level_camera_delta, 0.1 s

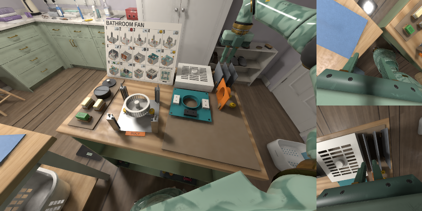R 343 264 525, 0 100 -1, 98 0 -21, 18. L -468 192 81, 0 100 0, 96 0 29, 60. Base. Head -17 50. Camera 1264, 0 77 64, 100 0 0

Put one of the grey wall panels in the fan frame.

R501515507501500500500 L500500500 B500500500
